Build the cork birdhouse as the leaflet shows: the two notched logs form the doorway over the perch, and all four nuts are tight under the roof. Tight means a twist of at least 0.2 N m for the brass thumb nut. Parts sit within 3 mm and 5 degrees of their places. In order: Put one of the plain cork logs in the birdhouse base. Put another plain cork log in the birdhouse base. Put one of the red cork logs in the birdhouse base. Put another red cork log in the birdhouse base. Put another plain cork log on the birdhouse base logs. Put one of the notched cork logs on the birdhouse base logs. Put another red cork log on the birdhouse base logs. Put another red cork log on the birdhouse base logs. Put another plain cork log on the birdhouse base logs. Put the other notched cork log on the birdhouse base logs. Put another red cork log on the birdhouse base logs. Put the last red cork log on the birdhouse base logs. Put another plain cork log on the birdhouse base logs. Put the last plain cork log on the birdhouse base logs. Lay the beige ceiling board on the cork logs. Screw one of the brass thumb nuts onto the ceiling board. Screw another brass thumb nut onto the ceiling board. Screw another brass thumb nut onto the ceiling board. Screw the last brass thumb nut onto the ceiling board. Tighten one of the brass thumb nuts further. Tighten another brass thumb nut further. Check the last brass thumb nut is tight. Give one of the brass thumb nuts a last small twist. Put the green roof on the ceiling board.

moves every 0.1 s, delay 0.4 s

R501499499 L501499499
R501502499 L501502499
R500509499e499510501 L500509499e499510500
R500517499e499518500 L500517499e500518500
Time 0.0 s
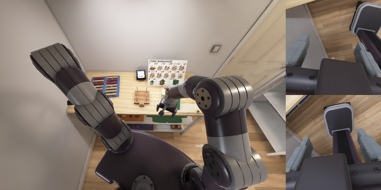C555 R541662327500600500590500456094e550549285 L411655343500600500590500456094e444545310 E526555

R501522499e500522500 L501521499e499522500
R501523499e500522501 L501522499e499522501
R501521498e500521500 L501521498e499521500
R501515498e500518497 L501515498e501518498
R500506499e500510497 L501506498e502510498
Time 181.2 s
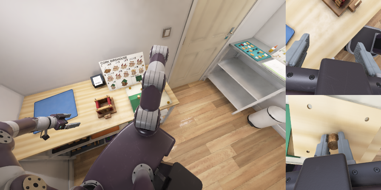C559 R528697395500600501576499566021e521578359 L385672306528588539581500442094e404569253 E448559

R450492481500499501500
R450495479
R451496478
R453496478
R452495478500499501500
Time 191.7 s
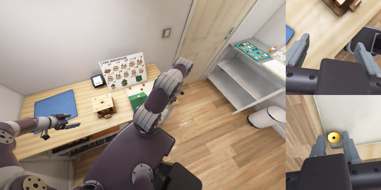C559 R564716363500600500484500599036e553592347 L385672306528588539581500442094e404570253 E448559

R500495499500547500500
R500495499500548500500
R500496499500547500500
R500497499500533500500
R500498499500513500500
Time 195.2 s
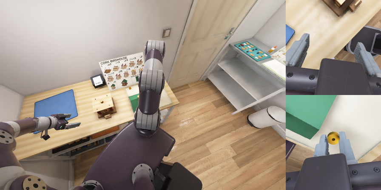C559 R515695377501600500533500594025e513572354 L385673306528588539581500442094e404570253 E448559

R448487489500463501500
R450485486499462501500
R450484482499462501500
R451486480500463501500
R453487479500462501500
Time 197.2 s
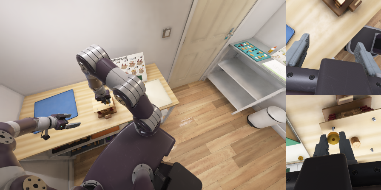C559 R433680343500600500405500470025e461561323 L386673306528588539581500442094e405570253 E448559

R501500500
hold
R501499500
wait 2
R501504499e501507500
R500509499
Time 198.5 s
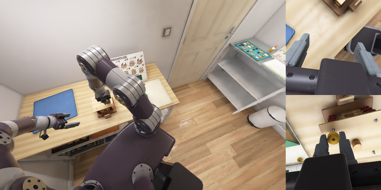C559 R433681344500600500405500470025e460562324 L386670306528588539581500442094e405569253 E448559

R501503499
R501505499
hold
R501505500
hold
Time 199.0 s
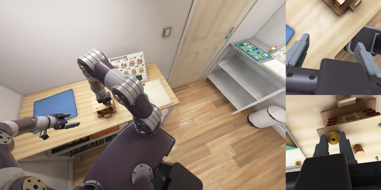C558 R433687343500600500405500469025e458567325 L386671306528588539581500442094e405569253 E448559

hold
R501499501
R501494501
R501487500
R501482499
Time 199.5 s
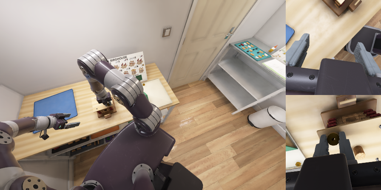C558 R433688343500600500405500470025e457567326 L385671306528588539581500442094e405569253 E448559

R501480499
R501481500
R500488501
R500496500
hold
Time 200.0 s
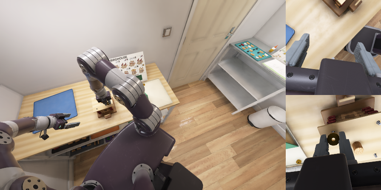C559 R433682343500600500405500470025e460562323 L386671306528588539581500442094e405569253 E448559

hold
R498507508
R496515517
R495519518
R495518515
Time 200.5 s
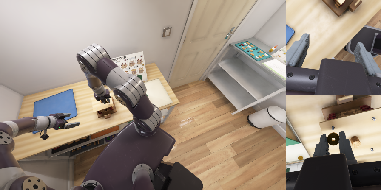C559 R433678344500600500405500470025e461560323 L386671306528588539581500442094e405569253 E448559

R497514509
R500511503
R501508499
R501506498500500500514
R500504498
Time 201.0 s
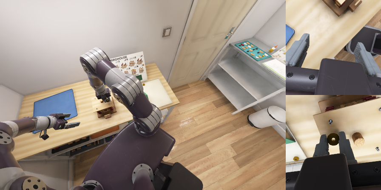C559 R431687351501600500405500469025e458569329 L386671306528588539581500442094e405569252 E448559

hold
hold
hold
R502499499
R502500499
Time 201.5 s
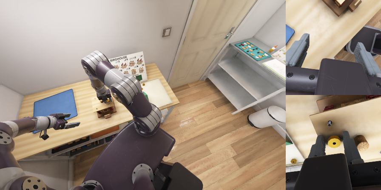C559 R430691352501600500405500469039e456572330 L386671306528588539581500442094e405569253 E448559

hold
hold
hold
R500499500
R500499502500500501462
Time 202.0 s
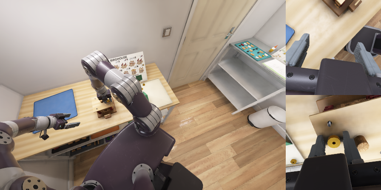C559 R431691351500600500405500469039e457572330 L386671306528588539581500442094e405569253 E448559

hold
hold
hold
R500498499
R501491498
R502483496
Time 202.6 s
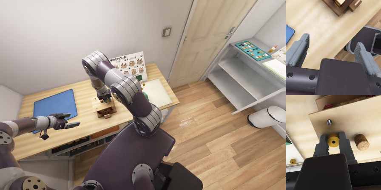C559 R430691352500600500405500470025e457572331 L386671306528588539581500442094e405569253 E448559

R504480491
R506481486
R507483482
R507485481
R504491487
R502497495
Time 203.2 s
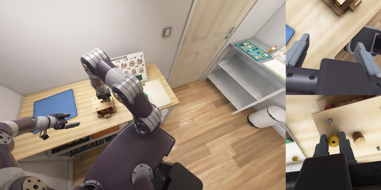C559 R431684349499600500405499469025e460565327 L386671306528588539581500442094e405569253 E448559

hold
hold
hold
R501503499
R502508499
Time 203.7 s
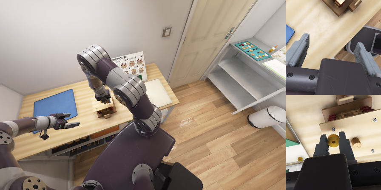C558 R434679344500600500405500469025e461561324 L386671306528588539581500442094e405569253 E448559

R501511499
R500512499
R500511499
R501509500
R501506500
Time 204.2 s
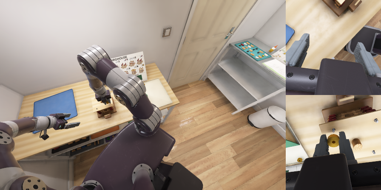C558 R434682344500600500405500470025e460563325 L386671306528588539581500442094e405569253 E448559

R500504499
R500503499
R501503499
R501502500
R501502500
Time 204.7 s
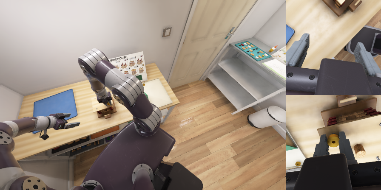C559 R434687344500600500405500470025e458567326 L386671306528588539581500442094e405569253 E448559

hold
hold
R501499499
hold
hold
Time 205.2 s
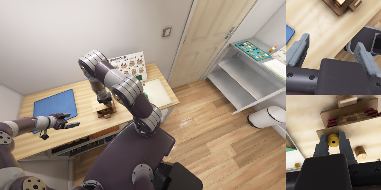C559 R433689344500600500405500470025e457569326 L386671306528588539581500442094e405569253 E448559

R501500499
R501501500500504500500
R500500499500525500500
R500499499500547500500
R500499499500556500500
R501499499500557500500
R501499499500558500500
R501499498500558500500
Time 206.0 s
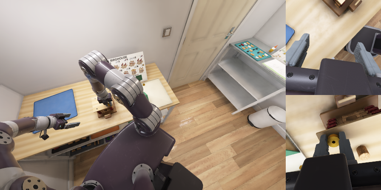C559 R434690343500600500400500496025e457569326 L386671306528588539581500442094e405569253 E448559

R501499498500557500500
R501499498500557500500
R501499498500558500500
R500499498500558500500
R500499498500558500500
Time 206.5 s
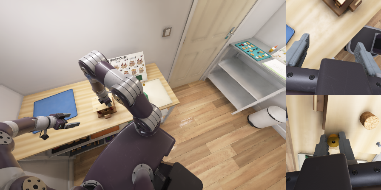C559 R434690343500600500453500588025e457569326 L386671306528588539581500442094e405569252 E448559

R500499498500558500500
R500499499500558500500
R500499499500558500500
R500499500500557500500
R500499500500558500500
